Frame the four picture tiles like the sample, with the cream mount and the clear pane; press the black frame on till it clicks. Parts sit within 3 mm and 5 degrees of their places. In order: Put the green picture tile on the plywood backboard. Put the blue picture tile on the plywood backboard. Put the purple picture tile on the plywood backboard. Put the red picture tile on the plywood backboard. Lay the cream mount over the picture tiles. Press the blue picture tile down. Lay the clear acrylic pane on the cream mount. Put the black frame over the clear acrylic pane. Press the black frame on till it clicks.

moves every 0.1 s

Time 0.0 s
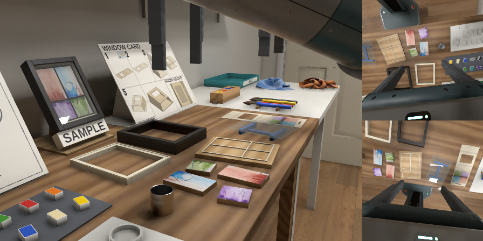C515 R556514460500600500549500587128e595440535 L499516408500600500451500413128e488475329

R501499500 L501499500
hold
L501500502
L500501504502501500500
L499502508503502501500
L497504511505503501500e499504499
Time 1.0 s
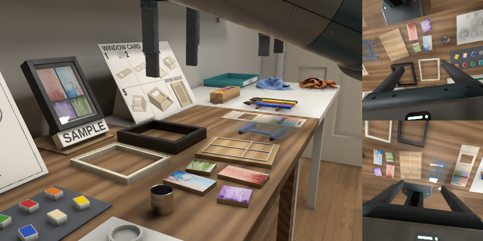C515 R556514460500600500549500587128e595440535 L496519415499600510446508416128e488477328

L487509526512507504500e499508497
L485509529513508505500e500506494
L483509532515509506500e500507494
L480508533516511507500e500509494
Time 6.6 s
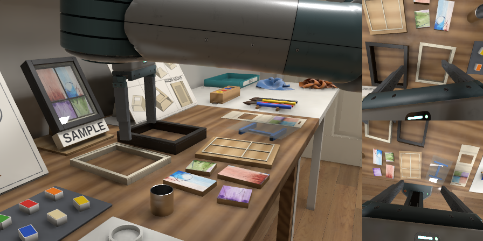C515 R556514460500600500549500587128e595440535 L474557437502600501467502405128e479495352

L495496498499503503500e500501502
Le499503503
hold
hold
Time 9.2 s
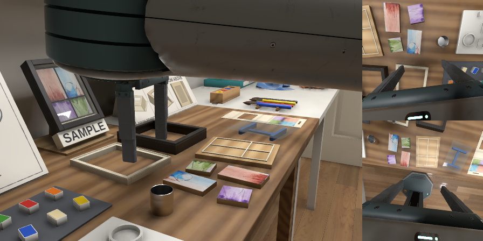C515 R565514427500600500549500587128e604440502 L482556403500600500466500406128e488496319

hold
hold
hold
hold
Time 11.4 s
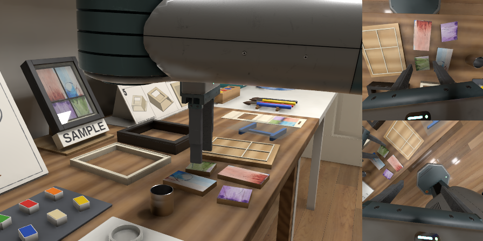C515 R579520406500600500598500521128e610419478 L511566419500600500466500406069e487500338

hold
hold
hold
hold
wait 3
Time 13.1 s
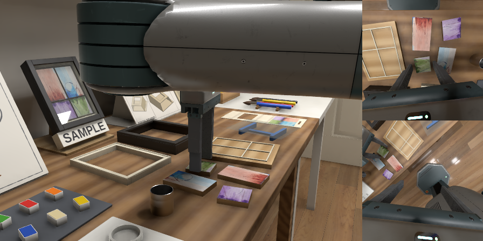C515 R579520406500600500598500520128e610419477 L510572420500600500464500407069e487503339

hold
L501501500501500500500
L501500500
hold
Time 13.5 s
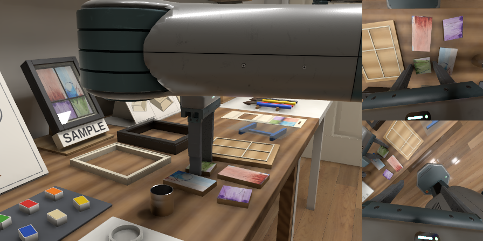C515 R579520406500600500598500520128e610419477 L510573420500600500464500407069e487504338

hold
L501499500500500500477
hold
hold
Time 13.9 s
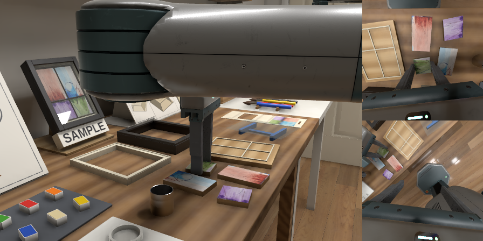C515 R579520406500600500598500520128e610419477 L510574420500600500464500407053e487504338

hold
L501497500500499500500
L503486502500494500493
L506473504501487501500
L517465512501475501500
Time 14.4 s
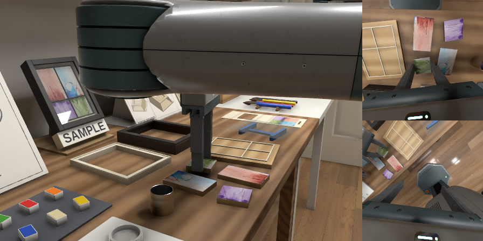C515 R579520406500600500598500520128e610419477 L511571420500600501468501405053e487502338

L528465519501464501500e505474526
L538471526501457502500
L544477531502454502500
L547484533502453502500
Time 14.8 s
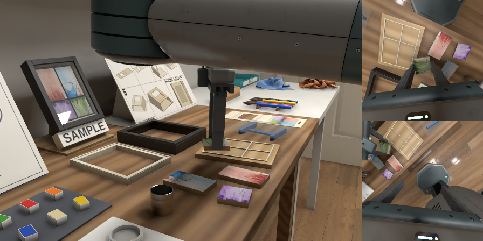C515 R579520406500600500598500520128e610418477 L519562426498600501503501400053e489494348

L548489534502452502500
L549494533502452502500
L549498533501452503500
L549502533501452503500
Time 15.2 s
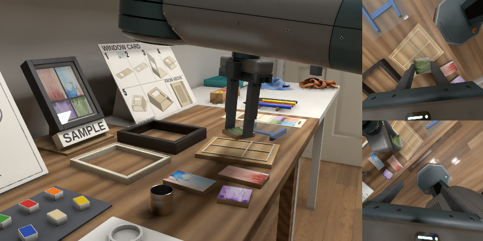C515 R579520406500600500598499520128e610418477 L535558438494600501557504418053e495490366

L547507532500454503500e528493557
L539515526501460502500e524499546
L529520518501469502500
L517520510501480501500
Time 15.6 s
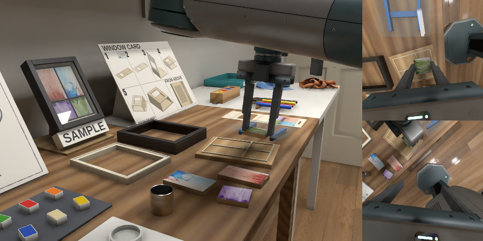C515 R579520407500600500598500520128e610419477 L548562447492600497587506452053e503488382

L508515504
L503509501
hold
R501500499
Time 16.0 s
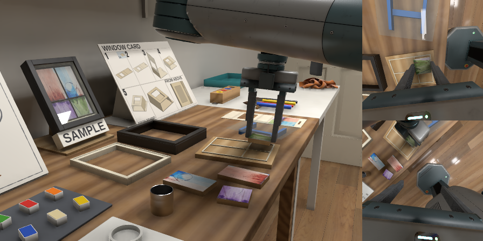C515 R579520406500600500598500520128e610419477 L550566448492600497591506460053e504490384

hold
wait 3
L500499498
hold
hold
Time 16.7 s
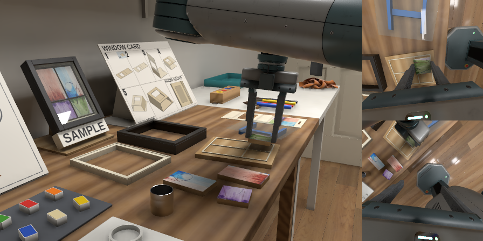C515 R579520406500600500598500520128e610419477 L550566448492600497591506460053e503491384

hold
hold
L500503500
L500507500500499501500
L500509500
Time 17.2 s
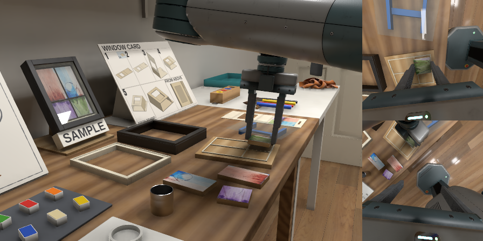C515 R579520406500600500598500520128e610419477 L550568448491600497591507460053e503491384

L500507500
L501504499
hold
L502500499
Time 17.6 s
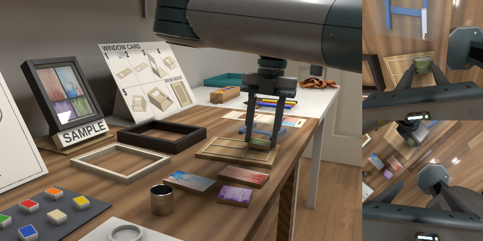C515 R579520406500600500598500520128e610419477 L550569448491600497592507460053e504492385

L503500500500500499500
L503500500501500498500
L502500500501500496500
L500501499502500494500
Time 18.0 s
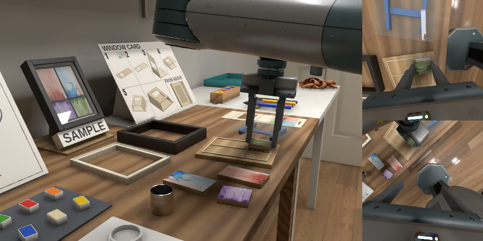C515 R579520407500600500598500520128e610419477 L550570448493600497592505460053e503493384

L500502499503500493500
L499502499503500494500
hold
hold
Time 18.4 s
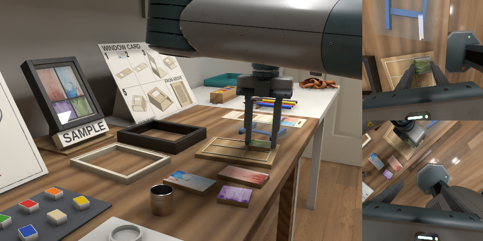C515 R579520406500600500598500520128e610419477 L550570448499600500592500460053e501496380

hold
hold
L501499500500500500518
hold
hold
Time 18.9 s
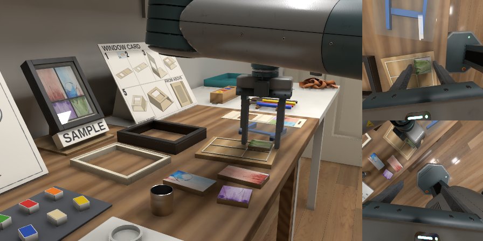C515 R579520406500600500598500520128e610419477 L550570448500600500592500461071e500496380

hold
L499491497500504500500
L495478494500511500500
L485468484500522500500
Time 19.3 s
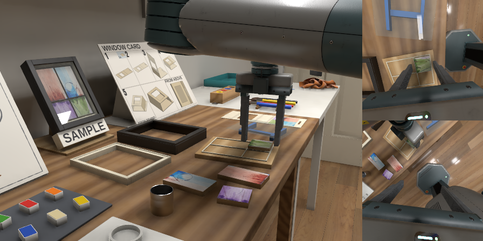C515 R579520407500600500598500520128e610419477 L549567448500600500589500455071e500495380

L472465471500534500500
L460470458500544500500
L453478451500550500500
L449485447499553500500
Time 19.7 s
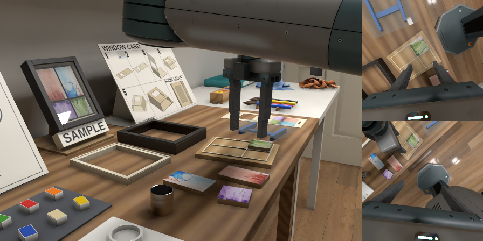C515 R579520406500600500598500520128e610419477 L537558435500600501560501420071e494491365

L448490446499553500500
L447495445499553500500e483508428
L448498445499553500500
L448502445499554500500
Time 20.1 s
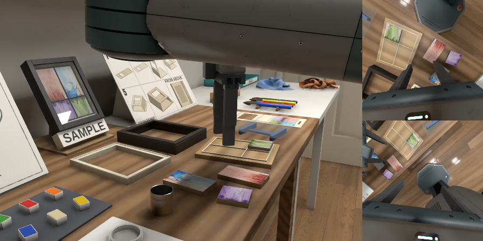C515 R579520406500600500598500520128e610419477 L520557418500600501506501400071e488494343

L448506446500554501500
L452514451500550501500
L461522459499543501500
L474525472499532501500
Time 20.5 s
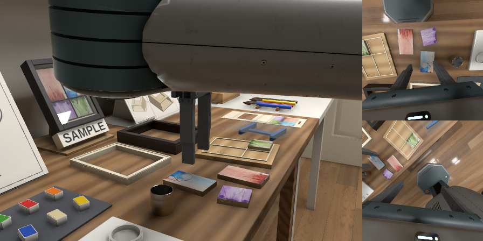C515 R579520406500600500598500520128e610419477 L506561403500600501455501411071e487500322

L486522484499519500500
L495515494
hold
L501503500
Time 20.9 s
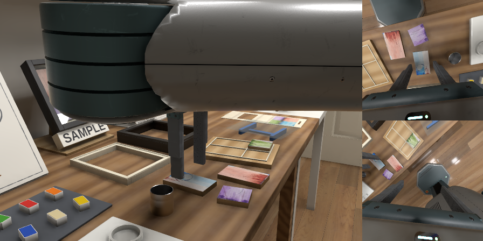C515 R579520406500600500598500520128e610419477 L503566401501600500445501416071e487504317

L501500500500500501500
hold
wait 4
L502499501
hold
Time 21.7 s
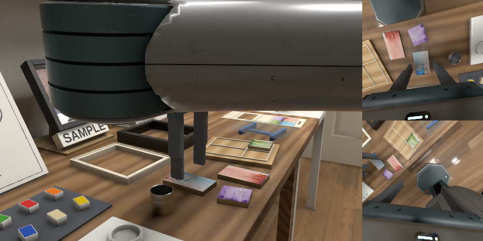C515 R579520406500600500598500520128e610419477 L503567401500600500445500416071e487504317

hold
L501499501
hold
hold
L502507501500501500500
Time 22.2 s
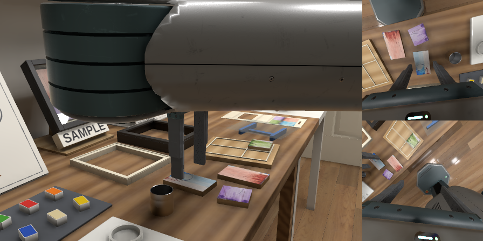C515 R579520406500600500598500520128e610419477 L503567401500600500445500416071e487504318

L502515501500502500500e500505503
L502520501e499510502
L502518501e500508502
hold
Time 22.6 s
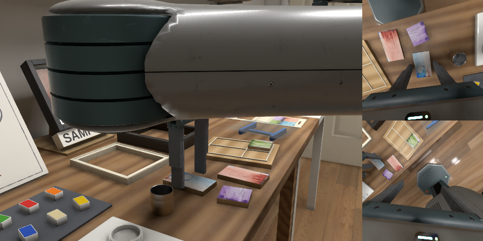C515 R579520406500600500598500520128e610419477 L504572401500600500444500417071e487506318

hold
L501501500
hold
hold
L501499500500500500477
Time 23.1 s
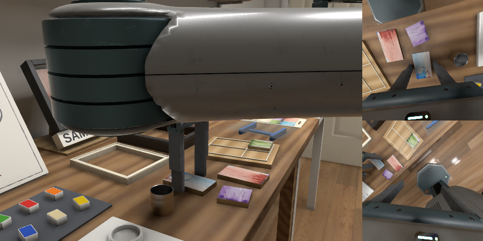C515 R579520406500600500598500520128e610419477 L504573401500600500444500417071e487507318

hold
hold
hold
L502492501500495500500
L503481502500487500500
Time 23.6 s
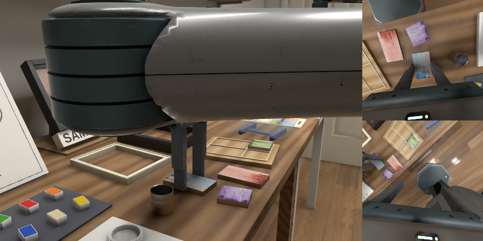C515 R579520406500600500598500520128e610419477 L504573401500600500444500417055e487507318

L505471507500475500500
L508468513500462500500
L511470520500453500500
L514474526501448501500
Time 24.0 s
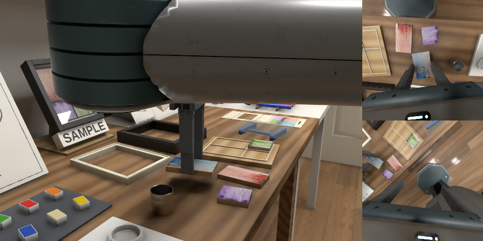C515 R579520406500600500598500520128e610419477 L505564404500600501476501403055e487502322

L516479530501447501500e500484532
L517483532501447501500e501484534
L518486533501446501500e502485536
L518489534501446501500e504485540
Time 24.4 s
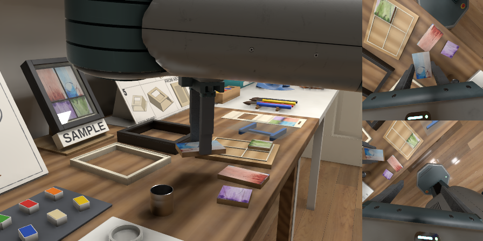C515 R579520406500600500598500520128e610419477 L510559414499600501532501405055e487497332

L519491534501446501500
L519492534501446502500
L519494534501446502500
L519495534501446502500
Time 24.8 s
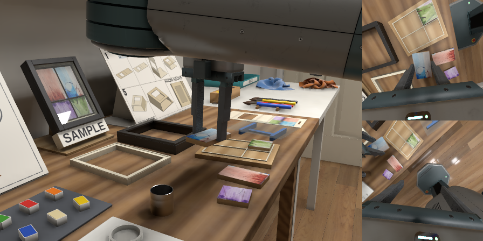C515 R579520406500600500598500520128e610419477 L516556425497600500580502439055e489492345

L519497535501446501500
L519497535500446501500
L520499535500446501500
L520500534500445501500
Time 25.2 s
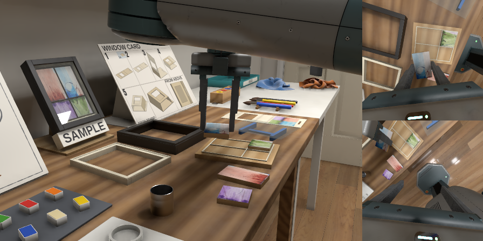C515 R579520406500600500598500520128e610419477 L521556436497600498600503494055e492490359

L520502534500445502500e516492541
L519504533500446501500
L519506533499446501500
L519508532499446501500
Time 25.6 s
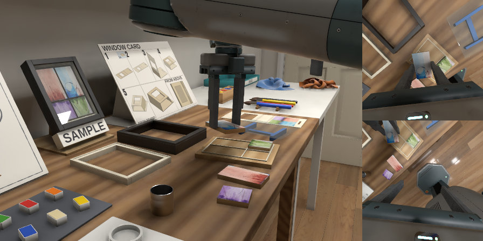C515 R579520406500600500598500520128e610418477 L527557446498600495586505551055e497488371

L518513529499448501500
L515520524500452501500
L511523517500462500500
L506521509
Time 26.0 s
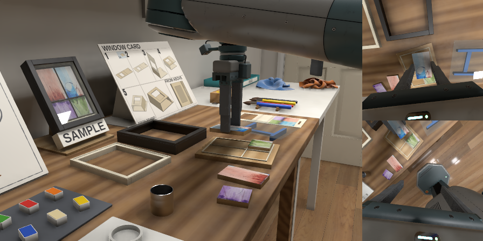C515 R579520407500600500598500520128e610418477 L532562455500600493549506587055e501489380

L503514504500489500500
hold
hold
hold
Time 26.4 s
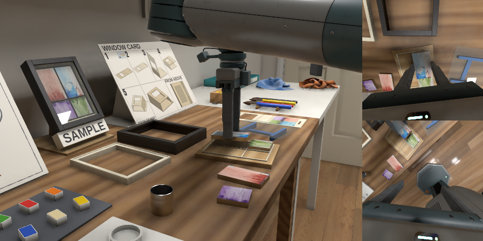C515 R579520406500600500598500520128e610418477 L532566456501600493540506591055e502491382

hold
hold
hold
L500499498
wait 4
L501503499
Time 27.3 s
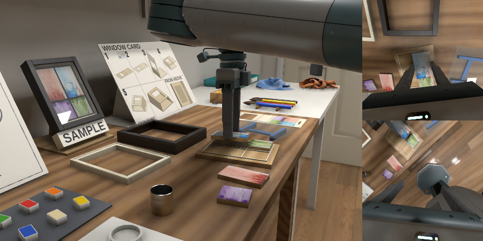C515 R579520406500600500598500520128e610418477 L532566456501600493540506591055e502492381

L500507498
L500509498
L500508499
hold
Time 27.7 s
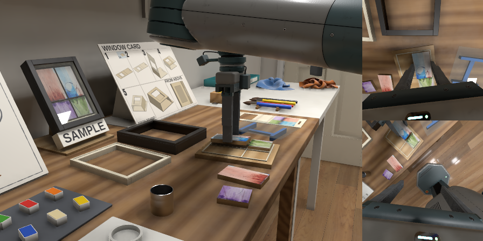C515 R579520406500600500598500520128e610418477 L532569455501600493540506591055e501493381

L501502500
L501500501
L500500501
L500500501501500500500
